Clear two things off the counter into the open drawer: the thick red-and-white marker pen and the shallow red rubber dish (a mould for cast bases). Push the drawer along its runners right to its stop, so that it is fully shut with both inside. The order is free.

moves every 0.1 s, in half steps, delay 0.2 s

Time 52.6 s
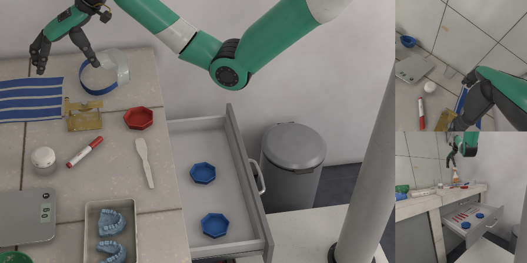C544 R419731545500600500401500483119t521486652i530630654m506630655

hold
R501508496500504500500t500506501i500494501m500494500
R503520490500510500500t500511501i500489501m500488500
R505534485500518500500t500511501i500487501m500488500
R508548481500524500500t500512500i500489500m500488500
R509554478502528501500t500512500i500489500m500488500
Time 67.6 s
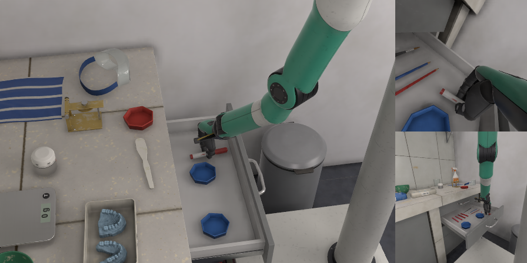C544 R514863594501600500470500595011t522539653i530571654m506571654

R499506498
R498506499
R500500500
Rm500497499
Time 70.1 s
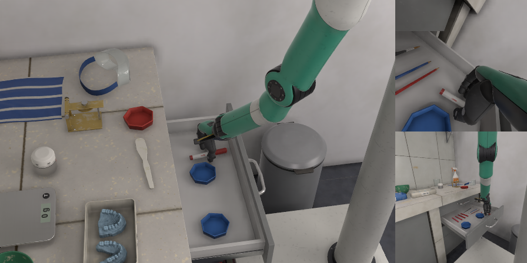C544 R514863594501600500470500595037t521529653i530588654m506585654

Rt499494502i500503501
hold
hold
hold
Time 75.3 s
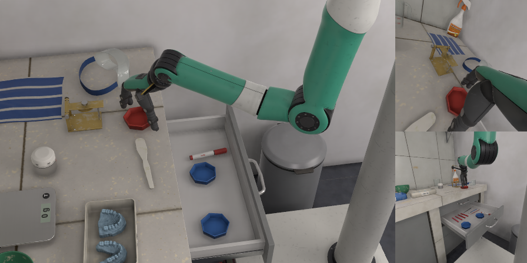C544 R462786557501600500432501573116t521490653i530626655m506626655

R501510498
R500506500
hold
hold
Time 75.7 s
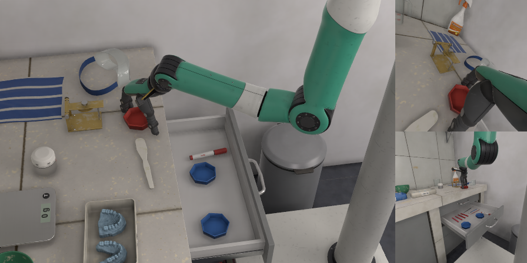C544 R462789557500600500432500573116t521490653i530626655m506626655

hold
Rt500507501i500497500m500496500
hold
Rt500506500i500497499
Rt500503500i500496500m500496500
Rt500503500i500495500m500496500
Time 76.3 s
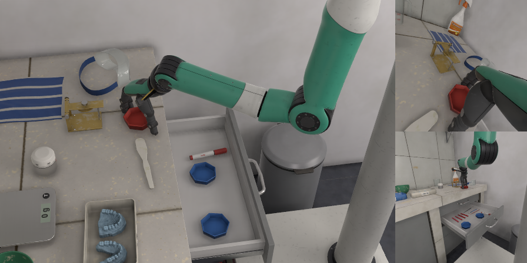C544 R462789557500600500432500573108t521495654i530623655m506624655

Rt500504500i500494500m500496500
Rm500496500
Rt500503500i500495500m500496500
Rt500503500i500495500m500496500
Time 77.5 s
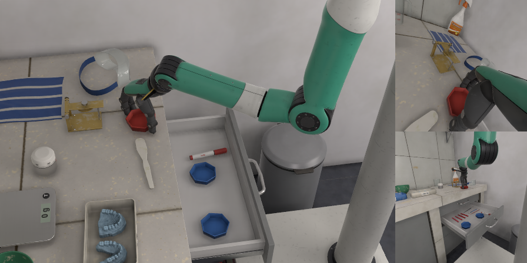C544 R462789557500600500432500573088t521502653i530611654m506610655

Ri500493501
Rt501512501i500490501m500495500
Ri500490500
hold
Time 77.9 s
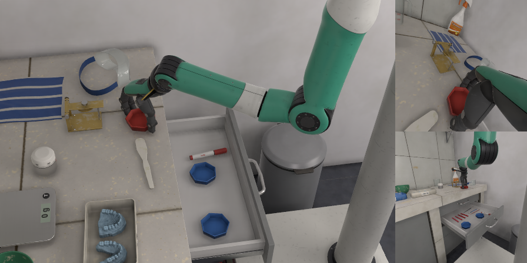C544 R462789557500600500432500573085t521505653i530610654m506611654

Rt501512500
hold
hold
hold
hold
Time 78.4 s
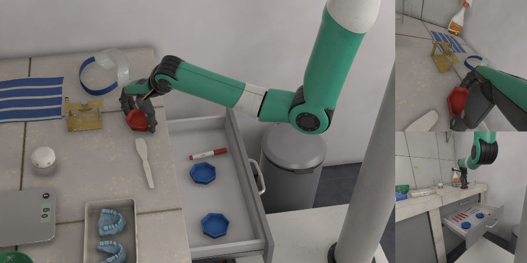C544 R462789557500600500432500573084t521504653i530609654m506610654

R501480498
R504460499
R514454502500494500500
R527458506500490500500
R555464512500486500500
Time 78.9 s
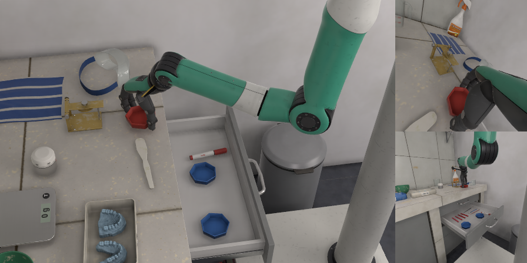C544 R462785557500600500432500573084t521504653i530609654m506610654

R578472517500480500500
R587486517500478500500
R585498515500478500500
R587504516501476498500
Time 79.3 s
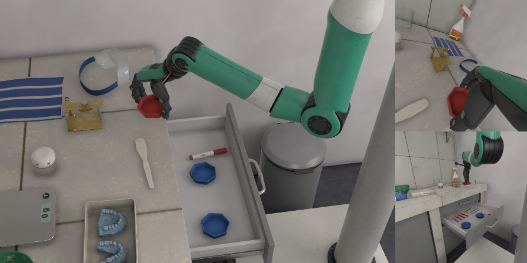C544 R474777560500600500424500565084t521504653i530609654m506610654

R588508514501476498500
R583512510501476498500
R573518507501476498500
R555524504501476498500
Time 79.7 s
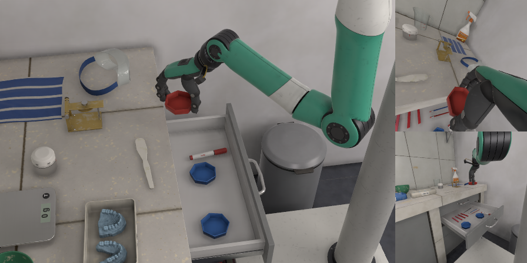C544 R493777563499600500413499550084t521504653i530609654m506610654

R543534496499476498500
R535552487499478498500
R532568478501478498500
R527578473501478498500
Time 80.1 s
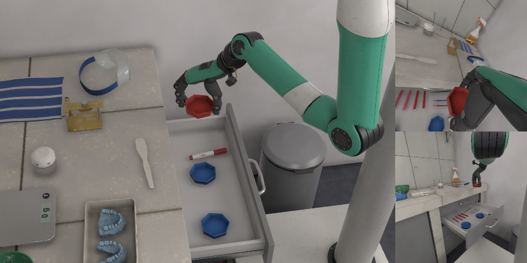C544 R506783564499600500405499532084t521504653i530609654m506609654

R521584471500478500500
R517584470500480500500
R512580468500482500500
R510574465500488500500
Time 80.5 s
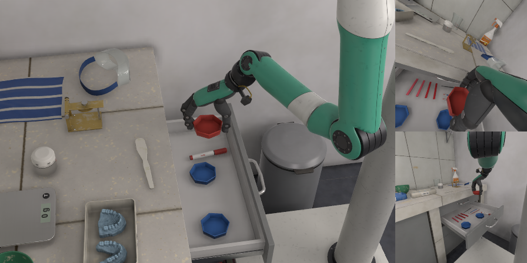C544 R512800558500600500401500516084t521504653i530609654m506609654

R513572464500492500500
R512572466500492500500
R510572467500492500500
R509570471500492500500
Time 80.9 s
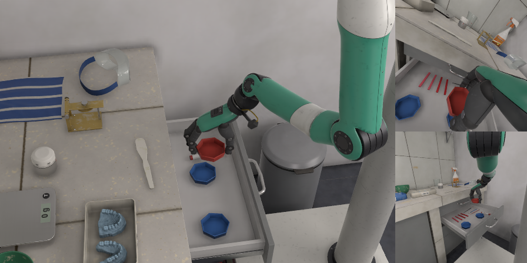C544 R515817550500600500400500505084t521504653i530609654m506609654

R507572475500492500500
R503574482500494500500
R502572488500496500500
R500566492
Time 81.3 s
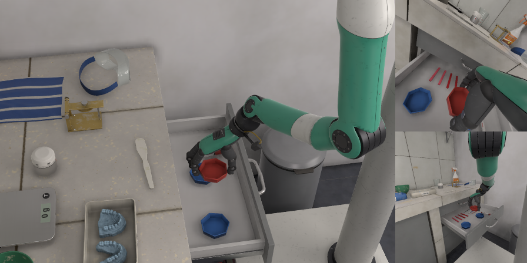C544 R517834544500600500400500499084t521504653i530609654m506609654

R499558496
R501544498
R500530500
R499514502
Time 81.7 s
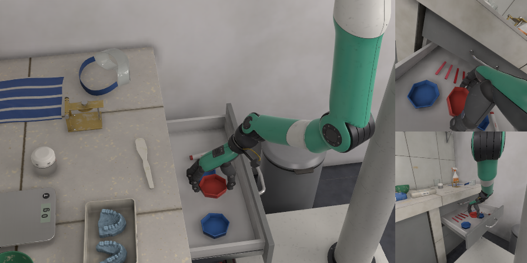C544 R517849542500600500400500497084t521504653i530609654m506609654

R502504501
hold
hold
hold
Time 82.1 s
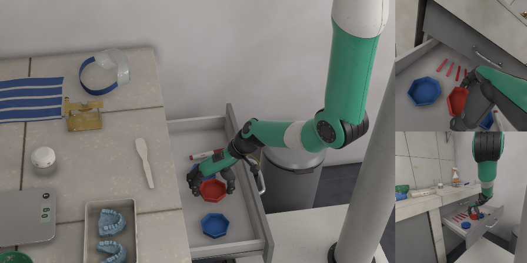C544 R517853542500600500400500497084t521504653i530609654m506609654

R499504502t502512500i499492500
R499508502
R499510504
R499510504
R499510504
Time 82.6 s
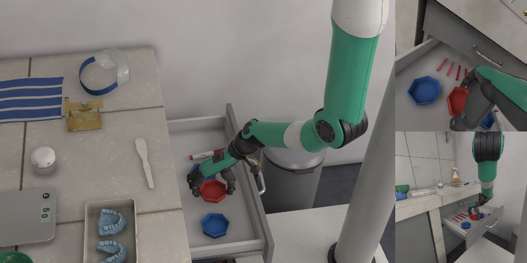C544 R517854542500600500400500497084t522504653i530609654m505609654

R501510504
R501510502
R499508502
R500510500
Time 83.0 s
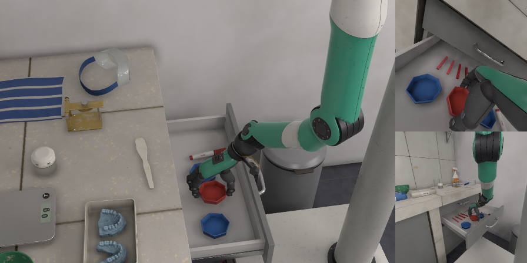C544 R517857543500600500400500497084t523504653i530609654m505609654

R500510500
R500510500t500512501
R500510500
R500510500
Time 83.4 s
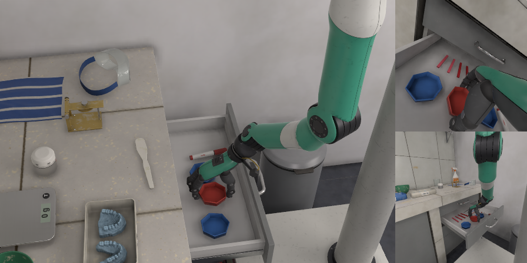C544 R517859543500600500400500497084t523504653i530609654m505609654

R498510499
R499508502
R500506500
R500506500
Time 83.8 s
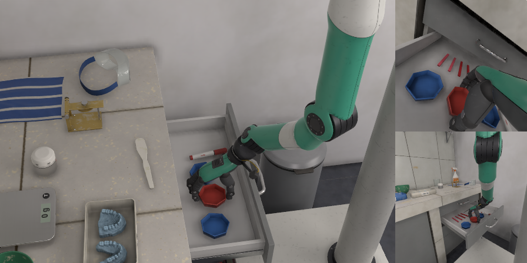C544 R517861543500600500400500497084t522504653i530609654m505609654

R500506500
R499504502t499512500m501497500
R500504500
R500504500
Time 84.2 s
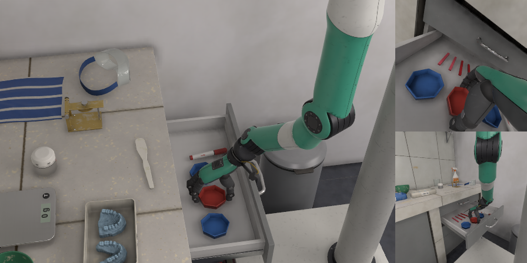C544 R517863543500600500400500497084t522504653i530609654m505609654

R500500500
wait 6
Rt500506500i500496500m500498500
R500498500t500499500i500501500m500501500
hold
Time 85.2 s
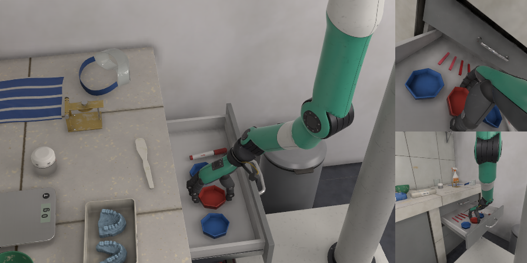C544 R517863544500600500400500497085t521504653i530609654m506610655

Rt500499500i500502500m500502500
Rt500498500i500502500m500502500
Rt500497500i500503500m500504500
Rt500492500i500510500m500509500
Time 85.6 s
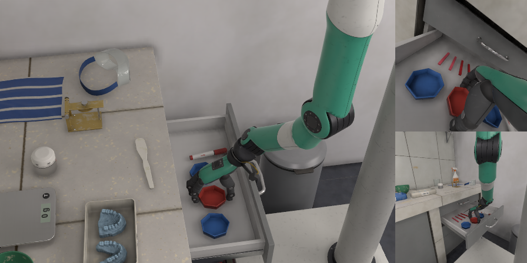C544 R517863544500600500400500497089t521502653i530611654m506611655

Rt500494500
Ri500506500
hold
hold
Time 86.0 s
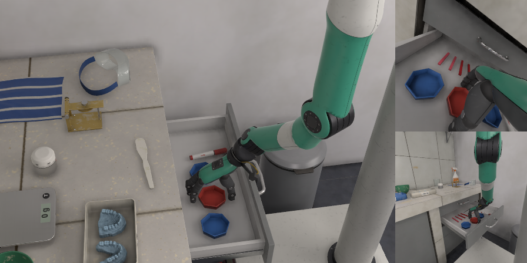C544 R517863544500600500400500497105t521495653i530621654m506620655

R502482499
R502464499
R501452498
R500442500
R508430502500498500500
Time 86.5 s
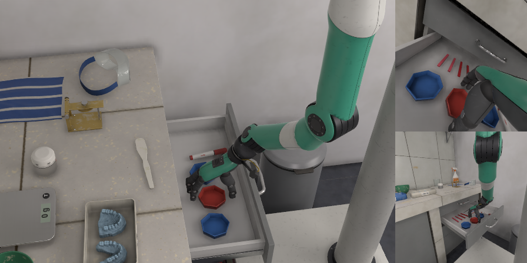C544 R518859543500600500400500497106t521495653i530621654m506621655

R517424507502496501500
R528434512500494500500
R535450515500494500500
R544466519500496500500
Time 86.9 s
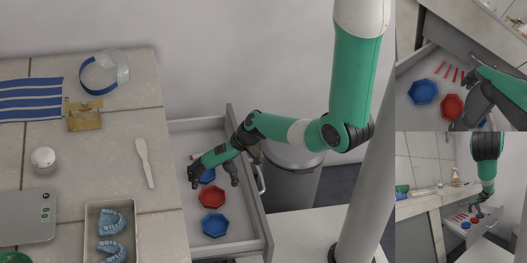C544 R519844544500600501400500495106t521495653i530621654m506621655

R556478523500496500500
R567486526499496498500
R573490528499496498500
R574494531501494498500
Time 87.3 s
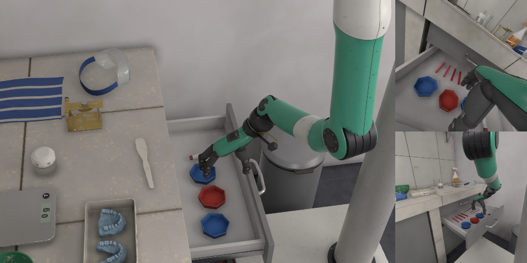C544 R529836548498600501400498491106t521495653i530621654m506621655

R575498529
R573500528499496496500
R571502527499496496500
R571504527499496498500
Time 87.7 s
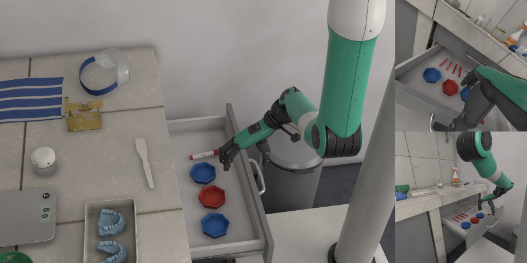C544 R545834555498600501401498488106t521495653i530621654m506621655

R572506526499496496500
R572506526499496496500
R571506521499496498500
R567510520499496498500
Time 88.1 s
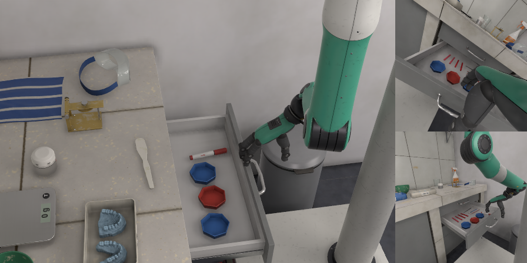C544 R561835561498600501401498485106t521495653i530621654m506621655

R561518518
R558530515
R557540513
R548546512
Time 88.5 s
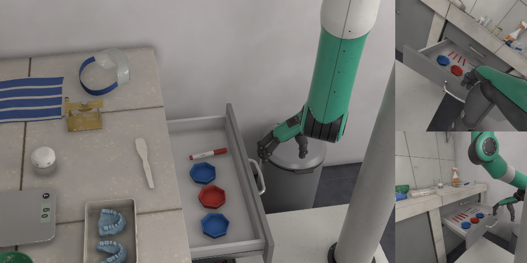C544 R576837565498600501401498483106t521495653i530621654m506621655

R539546510
R529536507
R522524504
R512512502
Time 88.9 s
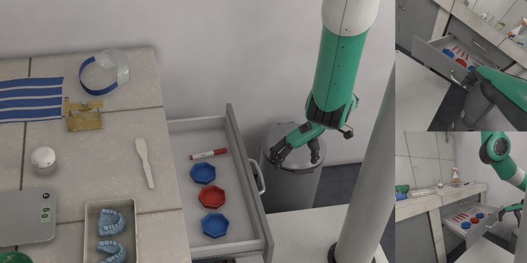C544 R586847568499600500401499483106t521495653i530621654m506621655

hold
hold
hold
Rt507503501i500503499m500501500
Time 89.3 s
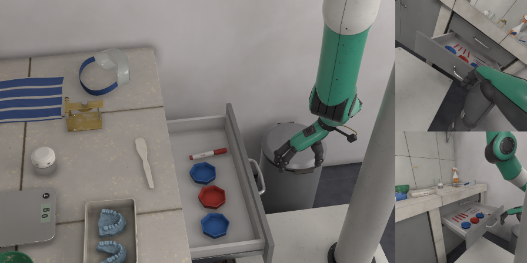C544 R590850568499600500401499483106t521495653i530621654m506621655

Rt541527501i501513496m500511500
Rt568561485i504537483m500531496
Rt564591461i506546472m500556481
Rt522601443i506535476m501549478
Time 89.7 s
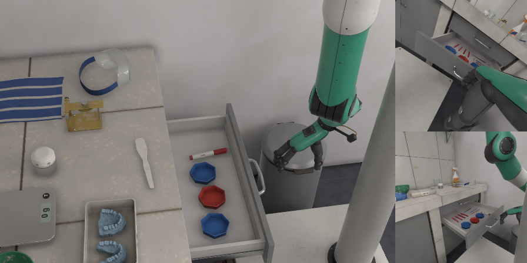C544 R589850568499600500401500483100t546508655i531630652m506627655

R500500500t484578450i504518485m501534477
Rt473543474i502510490m500515487
Rt483515492m500507492
R500500500t493504498
